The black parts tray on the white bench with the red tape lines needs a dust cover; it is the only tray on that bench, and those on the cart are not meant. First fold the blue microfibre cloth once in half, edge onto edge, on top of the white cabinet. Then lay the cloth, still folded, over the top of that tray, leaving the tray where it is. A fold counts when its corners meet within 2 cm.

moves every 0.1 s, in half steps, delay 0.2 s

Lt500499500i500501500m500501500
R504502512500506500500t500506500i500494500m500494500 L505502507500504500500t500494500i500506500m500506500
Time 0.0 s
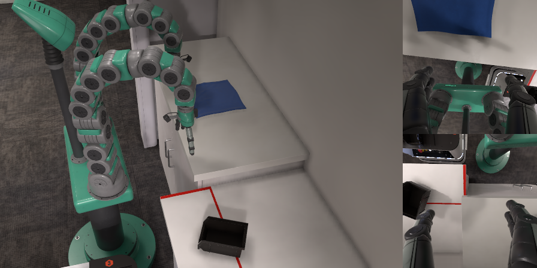C542 R489755529500600500467500594126t500425646i512574647m488574647e427680535 L474757624500600500533500406126t500575645i512426647m488426647e411683633

R512504531500514500500t500512500i500489500m500489500 L510504515500512500500t500488500i500512500m500512500
R524508554500524500500i500489500m500489500 L519508526500520500500t500488500i500512500m500512500
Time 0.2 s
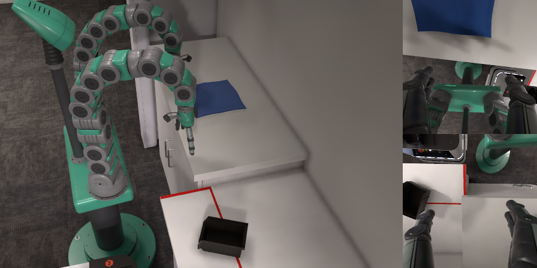C542 R489755529500600500469500595126t500426646i512573647m488573647e427680536 L474757625500600500532500405126t500573646i512428647m488428647e412683634

R532512576500534500500t500510499i500490499m500490499 L527510537500530500500t500490500i500511500m500511500
R537516589503540500500t500507500i500489500m500489500 L535512546500538500500t500493500i500511500m500511500
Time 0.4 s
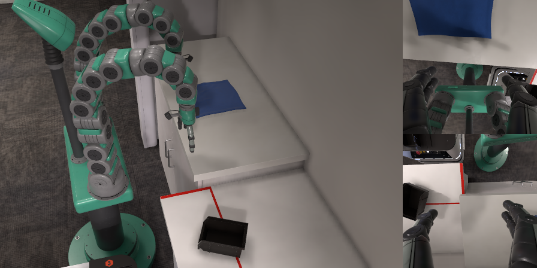C542 R492756535500600500477500597111t500435646i512564647m488564647e430680541 L476757628500600500525500403111t500565646i512437647m488437647e414683635

R538516595503542500500t500506500i500489500m500489500 L539514555502542499500t500495500i500511500m500511500
R540514597502542499500t500505500i500488500m500488500 L542514559502544499500t500495500i500511500m500511500
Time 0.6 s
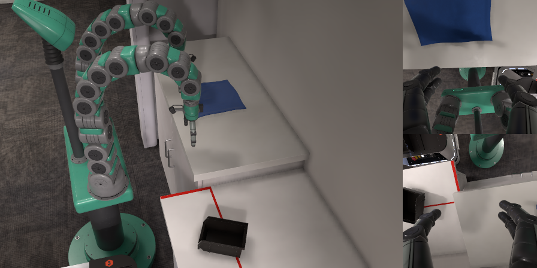C542 R496758545500600500492500600101t500440646i512558647m488558647e434681548 L480759632500600500511500401101t500560646i512442647m488442647e418684639

R540514597503544498500t500506500i500489500m500489500 L542514559502546499500t500494500i500511500m500511500
R541514599503544498500t500507500i500489500m500489500 L545514559502546499500t500493500i500511500m500511500
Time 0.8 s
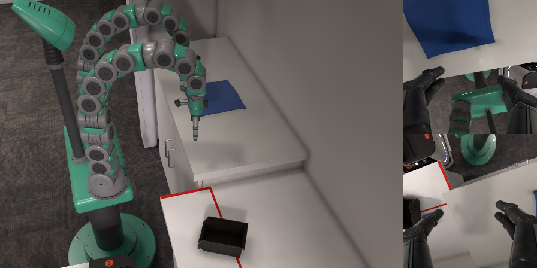C542 R499759553499600500504500600093t500442646i512553647m488553647e436682552 L483760637500600500498500400093t500558646i512448647m488448647e420685641

R541514599502544499500t500508500i500488500m500488500 L545514559500546500500t500492500i500511500m500511500
R541516599502544499500t500509500i500488500m500488500 L542516559500546500500t500491500i500512500m500512500
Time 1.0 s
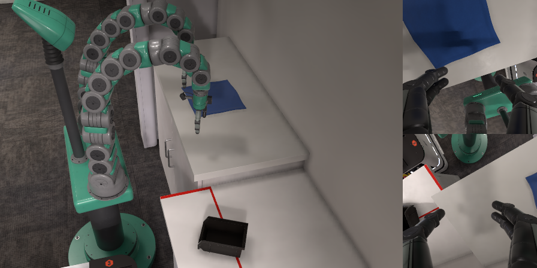C542 R505761566500600500525500597081t500446646i512545647m488545647e443685563 L490762645500600500476500403081t500553646i512455647m488455647e427688647

R541516599503544498500t500509500i500488500m500488500 L543516557500546497500t500491500i500512500m500512500
R540514597503544498500t500509500i500488500m500488500 L545514556500546497500t500491500i500512500m500512500
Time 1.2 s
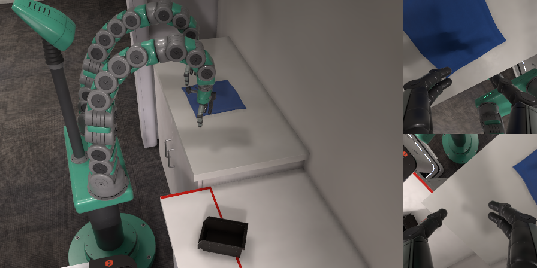C542 R510763577500600500540500592069t500451646i512538647m488538647e447688570 L494763652499600500460500408070t500549646i512462647m488462647e432690652

R538516595504544499500t500509500i500495500m500495500 L543514557502546499500t500492500i500505500m500505500
R542514597503544498500t500511500i500494500m500494500 L543516560502548499500t500489500i500506500m500506500
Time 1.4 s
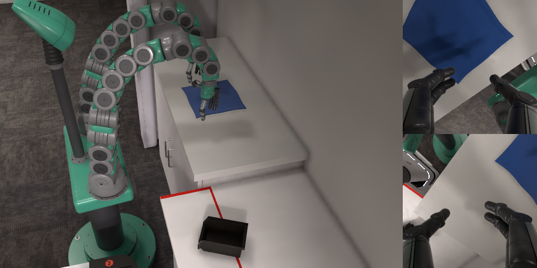C542 R514764587500600500555500584057t500457646i512532647m488532647e452691575 L499765658500600499444500417057t500543646i512469647m488469647e437693655

R542516597503544498500t500512500 L543516560502548499500t500488500
R541514599503544498500t500501500i500498500m500498500 L542516559502546499500t500495500i500502500m500502500
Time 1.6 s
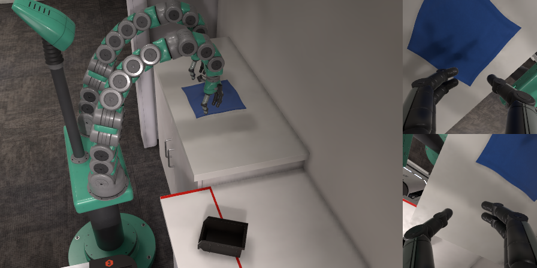C542 R519766598500600500568500573049t500462646i512529647m488529647e458694580 L504766664500600500430500428050t500538646i512471647m488471647e442696658

R542514597504544499500t500509498i500491498m500491498 L542514556500544497500t500491498i500508498m500508498
R541514591503542498500t500503500i500499500m500499500 L539516551502542499500t500496500i500501500m500501500
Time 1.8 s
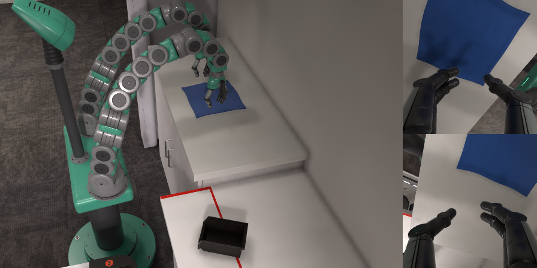C542 R522767606501600500577499564041t500468646i512527647m488527647e461696582 L508768669500600500421500438042t500532646i512474647m488474647e444698660

R540514587503540498500t500507499i500496499m500496499 L534510544502536499500t500493498i500504499m500504499
R532512573504534499500t500502501i500503501m500503501e556536527 L524510534502528499500t500499500i500497500m500497500
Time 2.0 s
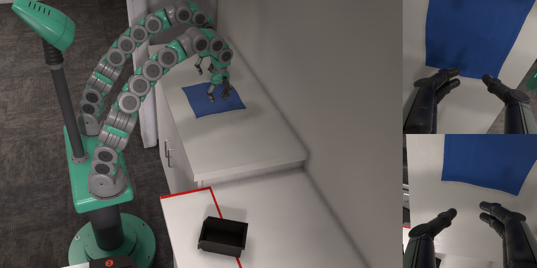C542 R527769619501600500588499548034t500471645i512522646m488522646e473703588 L513769677501600500410500455034t500528645i512477646m488477646e452703663

R524508554504526499500t500501500e536522526 L517508524502520499500i500497500m500497500
R516504536503516498500 L510504515502512499500
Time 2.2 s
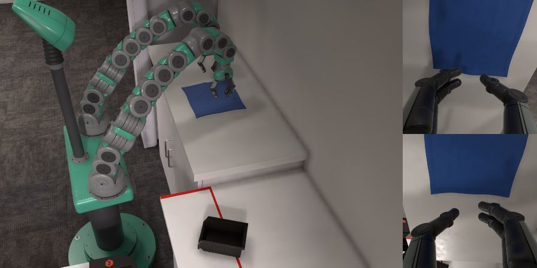C542 R531771627501600501593499536032t500473645i512523646m488523646e480708591 L516771681501600500406501466032t500526645i512477646m488477646e456706665

L505502507
Ri500501500m500501500
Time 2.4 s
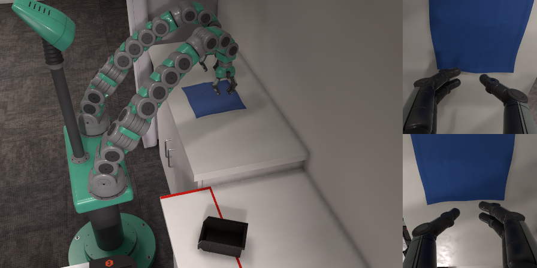C542 R533771632502600501596498529034t500473645i512525647m488525647e483710593 L518771682501600500404501471035t500527645i512475646m488475646e457707665

L499502498500500500500
hold
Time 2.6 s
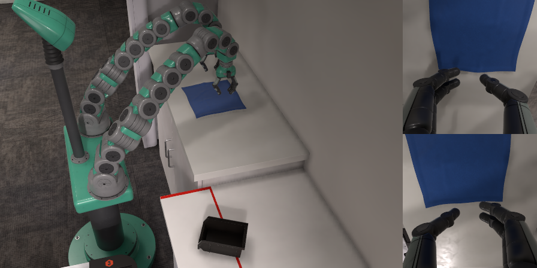C542 R533771632502600502596497529035t500473645i512525647m488525647e482710593 L518771683501600501404501471035t500527645i512474646m488474646e457707665

R500512500 L497512500
R497532502498500501500 L494532502
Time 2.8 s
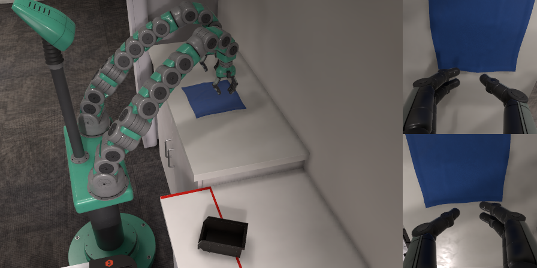C542 R533771632502600502596497529035t500473645i512525647m488525647e482710593 L518771683501600501404501471035t500527645i512474646m488474646e457707665

R492556506498498501500 L488554504498498501500
R489574508498496504500 L485570506498496501500
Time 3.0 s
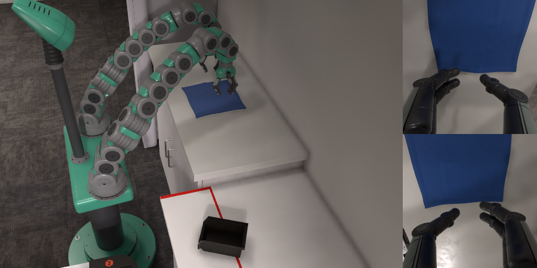C542 R533774632502600501596498529035t500473645i512526647m488526647e481710594 L517775683501600501404501471036t500527645i512474646m488474646e456707666

R489578505 L483576504
R492564503498498501500 L488566501500498500500
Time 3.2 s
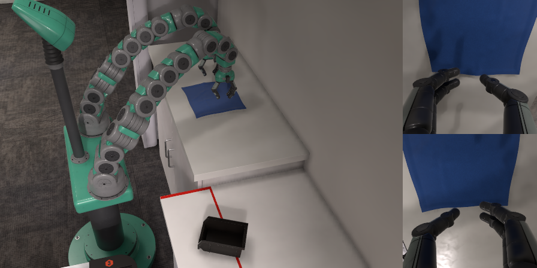C542 R532783633500600501595499530035t500473645i512526647m488526647e480712596 L515783683500600500405500469036t500527645i512474646m488474646e454708668

R497548502 L496548501
R497536502 L498536501
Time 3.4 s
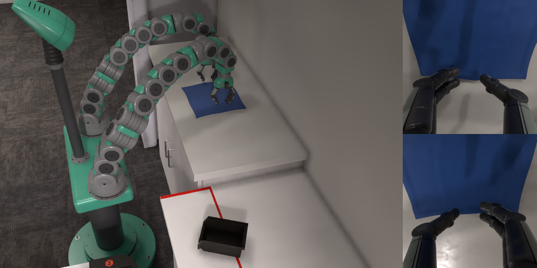C542 R531790633499600500595500531035t500473645i512526647m488526647e479714598 L514790684500600500405500469036t500527645i512474646m488474646e454710670

R498522501 L501522502
R500508500
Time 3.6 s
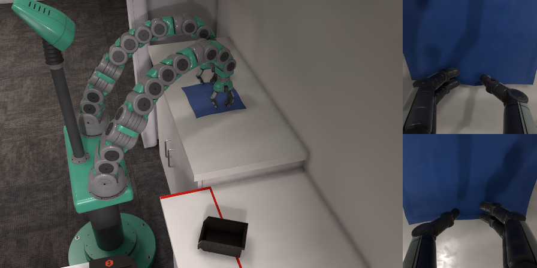C542 R530795633499600500595501531035t500473645i512526647m488526647e479716599 L514794684500600500405500469036t500527645i512474646m488474646e454711671

hold
hold
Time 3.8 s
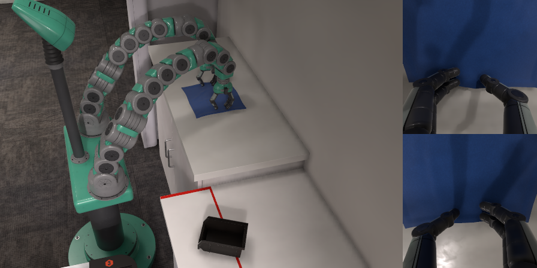C542 R530795633500600500595500531035t500473645i512525647m488525647e478716599 L514795684500600500405500469036t500527645i512474646m488474646e454711671

Rt500503500i500497500m500497500 Lt500498501i500502501m500502501
Rt500505500i500495500m500495500 Lt500496500i500504500m500504500
hold
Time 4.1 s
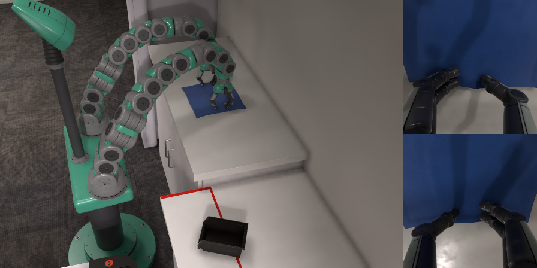C542 R530795633500600500595500531035t500473645i512525647m488525647e478716599 L514795684501600500405501469035t500527645i512474646m488474646e454711671

Rt500505500i500495500m500495500 L497504500t500495500i500505500m500505500
Rt500505500i500495500m500495500 Lt500495500i500504500m500504500
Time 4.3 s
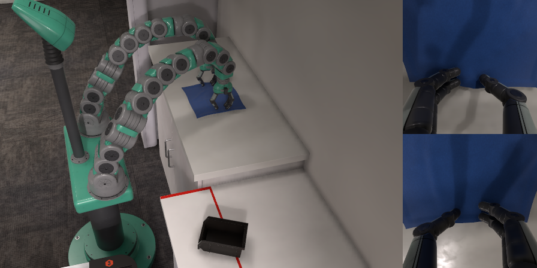C542 R530795633500600500595500531028t500476645i512522646m488522646e478716599 L514795684501600500405501469030t500524645i512477646m488477646e454711671

Ri500495500 Li500504500m500504500
Rt500504500i500495500m500496500 Lt500495500i500504500m500504500
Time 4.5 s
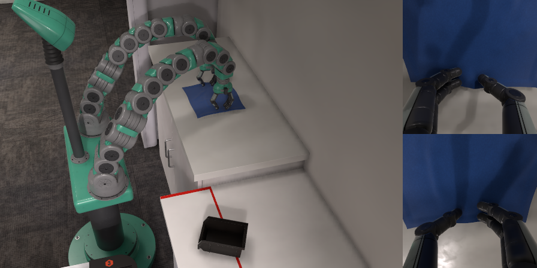C542 R530795633500600500595500531023t500479645i512519646m488519646e478716599 L514795684501600500405501469026t500522645i512479646m488479646e453711671

Rt500504500i500496500m500496500 Lt500495500i500504500m500504500
Rt500504500i500496500m500496500 Li500504500m500504500
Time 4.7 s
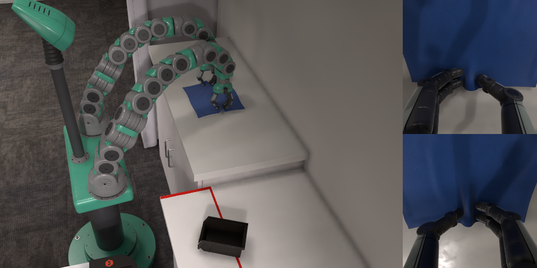C542 R530795633500600500595500531018t500481645i512517646m488517646e478716599 L514795684501600500405501469021t500519645i512481646m488481646e453711671

Rt500504500i500496500m500496500 Lt500495500i500504500m500504500
Rt500504500i500496500m500496500 Lt500496500i500504500
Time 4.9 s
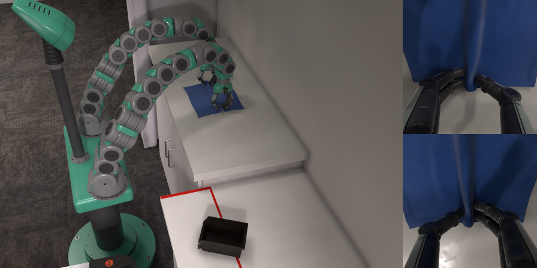C542 R530795633500600500595500531014t500483645i512515646m488515646e478716599 L514795684500600500405501469016t500516645i512483646m488483646e453711671

Rt500504500i500496500m500496500 Lt500496500i500504500m500503500
Rt500504500i500496500 Lt500496500i500504500m500503500
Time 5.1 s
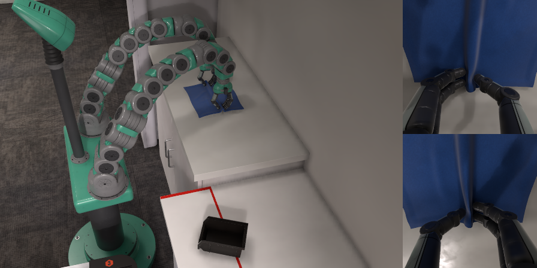C542 R530795633500600500595500531009t500486645i512512646m488512646e478716599 L514795684500600500405500469011t500514645i512485646m488485646e453711671

Rt500504500i500496500m500496500 Lt500496501i500504501m500503501
Rt500504501i500496501 Lt500496501i500504501m500503501
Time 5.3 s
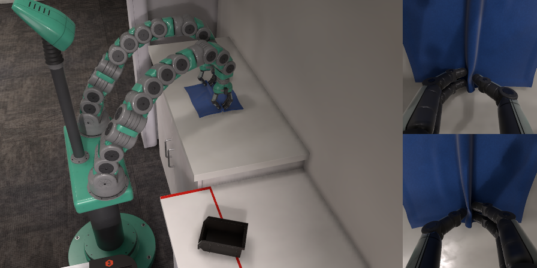C542 R530795633500600500595500531006t500487645i512511646m488511646e478716599 L514795684500600500405500469008t500512645i512487646m488486646e453711671

Rt500504500i500496500m500496500 Lt500495500i500504500m500503500
Rt500505500i500495500m500496500 Lt500494500i500506500m500505500
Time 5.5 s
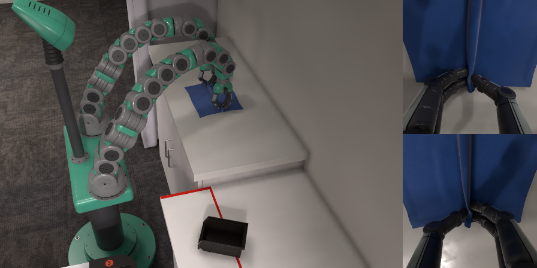C542 R530795633500600500595500531002t500489646i512509647m488509646e478716599 L514795684501600500405501469004t500510646i512489647m488488646e453711671

R503494500500498497500t500501499i500494499m500495500 L503494500500500500500t500493499i500506499m500505500
R507476503m500495500 L506478501500500497500t500498499i500506499m500505500
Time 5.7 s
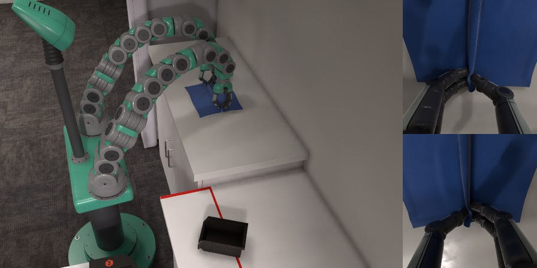C542 R530795633500600500595500531001t500490646i512508647m488508647e478716599 L514795684501600500405501469002t500509646i512490647m488489647e453711671

R511452505503500493500i500493499m500494500 L510454503501500494500i500508499m500507499
R516432506503500490500m500493499 L515430507503500493500i500503499m500508499
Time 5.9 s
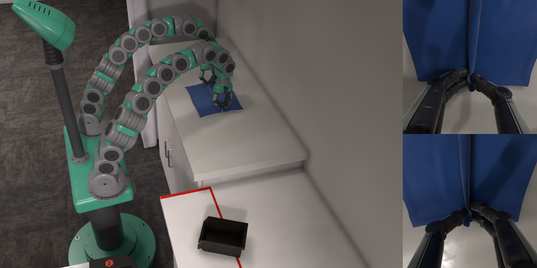C542 R531793634501600500595499532001t500488647i512506647m488507647e478715599 L515793684501600500405501469001t500508647i512491648m488490648e453710671

R518420504504500488500t500510496i500493497m500493497 L520418508505500489500m500508499
R521414505504500488500t500524488i500484491m500484491 L521416505505500489500m500508499
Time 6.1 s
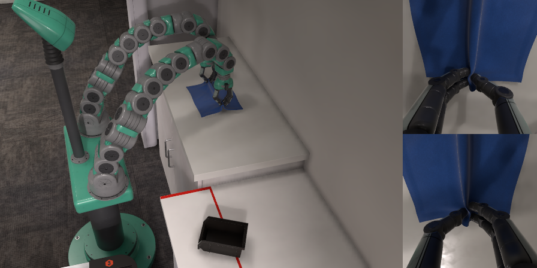C542 R532788634504600501595496532001t500487647i512505648m488506648e478714598 L515788684503600500405503469001t500510647i512492648m488492648e453709671

R519416506505500489500t500534479i500476485m500476485 L519414506503500490500t500488495i500510496m500508496
R519420506505500489500t500535478i500474484m500474484 L519420506503500490500t500476487i500520491m500517490
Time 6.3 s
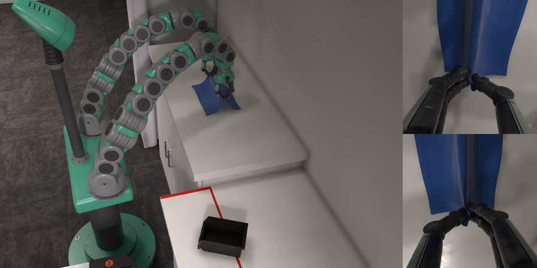C542 R535776635510600503594490532000t500488646i512504647m488504647e477710596 L518776685508600502405509469001t500511647i512492648m488494648e452705668

R515434504503500490500 L516434506504500492500t500465478i500528485m500525484
R512452504503500493500m500475485e504488499 L512454504504500495500t500465476i500528484m500527483
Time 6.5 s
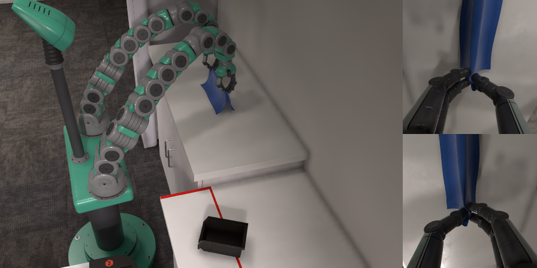C542 R537767636514599504594486531000t500489646i512503647m488504647e479708595 L520767686512599503406512469000t500510647i512494647m488494648e452703667

R508474501e500490503 L507472503
Re500496503 Lt500466477
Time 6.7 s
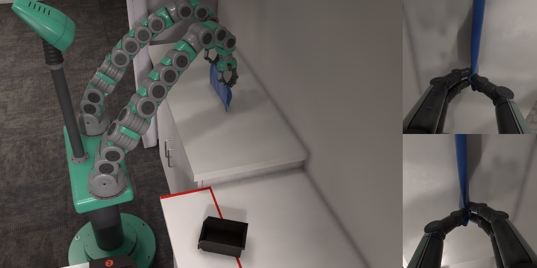C542 R538761636517598506593482531000t500489646i512503647m488504647e479707594 L522762686514599505406515469000t500509646i512495647m488494647e453703666

R502498499500502500500 Lm500526484
R500500500
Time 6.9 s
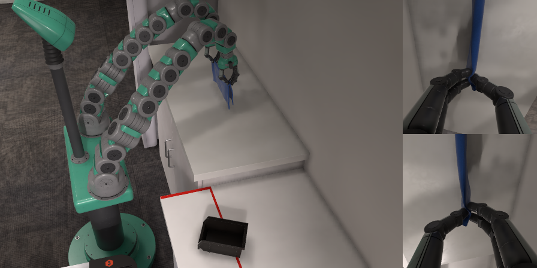C542 R539760636517598506593482531000t500489646i512503647m488504647e479706595 L522760686514599505406515469000t500509646i512495647m488494647e453703665

hold
hold
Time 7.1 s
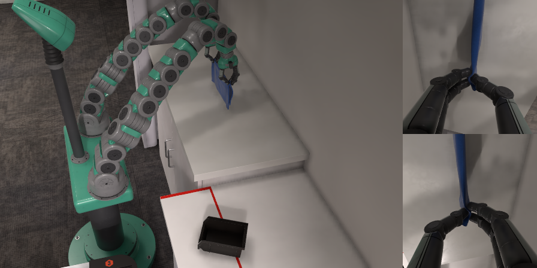C542 R539760636517598506594482531000t500489646i512503647m488504647e479706595 L522760686514599505406515469000t500509646i512495647m488494647e453703665

hold
hold
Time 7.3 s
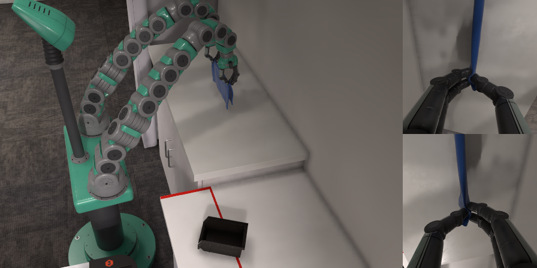C542 R539760636517598506594482531000t500489646i512503647m488504647e479706595 L522760686514599505406515469000t500509646i512495647m488494647e453703665

hold
hold
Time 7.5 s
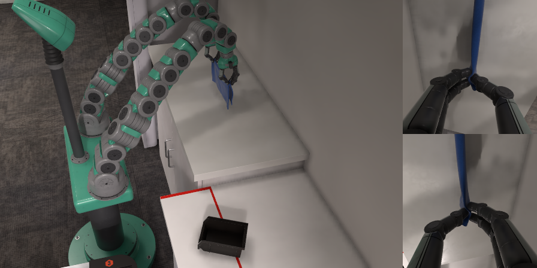C542 R539760636517598506594482531000t500489646i512503647m488504647e479706595 L522760686514599505406515469000t500509646i512495647m488494647e453703665

hold
hold
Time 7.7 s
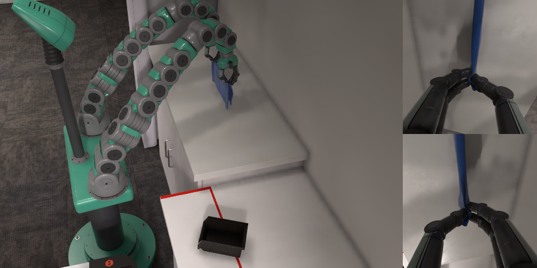C542 R539760636517598506594482531000t500489646i512503647m488504647e479706595 L522760686514599505406515469000t500509646i512495647m488494647e453703665

hold
hold
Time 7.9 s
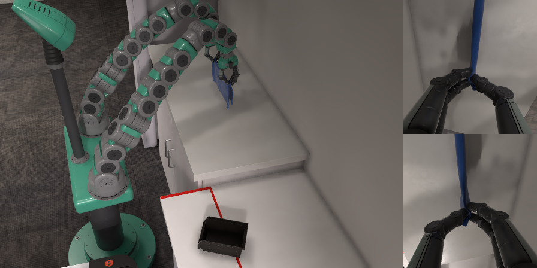C542 R539760636517598506594482531000t500489646i512503647m488504647e479706595 L522760686514599505406515469000t500509646i512495647m488494647e453703665

hold
hold
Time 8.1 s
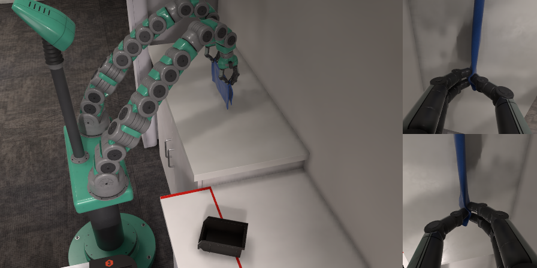C542 R539760636517598506594482531000t500489646i512503647m488504647e479706595 L522760686514599505406515469000t500509646i512495647m488494647e453703665

hold
R487512495 L488510496
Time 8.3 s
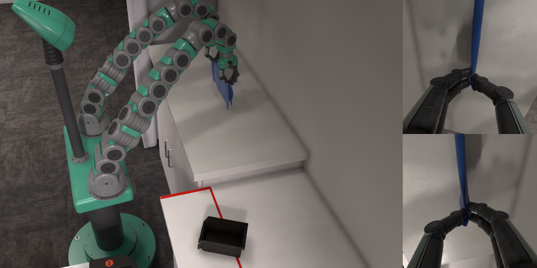C542 R539760636517598506594482531000t500489646i512503647m488504647e479706595 L522760686514599505406515469000t500509646i512495647m488494647e453703665

R471522491498498501500 L471522491
R456524487 L455526485500500497500
